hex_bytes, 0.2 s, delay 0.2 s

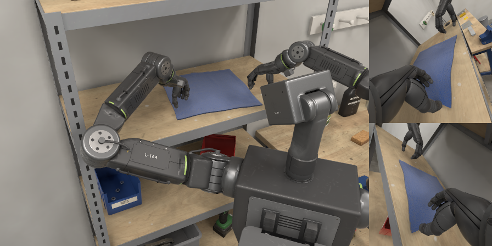R 256 571 1073, -13 99 8, -86 -15 49, 42, tips 13 12 105, 18 67 105, 3 67 105, -10 68 102, -23 69 91. L -21 572 996, 4 100 5, -51 7 -86, 42, tips 13 -12 104, 18 -67 106, 3 -67 105, -10 -67 102, -24 -69 92. Camera 2010, -1 55 83, 100 1 0

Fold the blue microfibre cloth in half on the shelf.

7FE80B85083B7FF7E27938008008008008008008008008008008008008008008008077F684B7E280180079F800800800800800800800800800800800800800800800
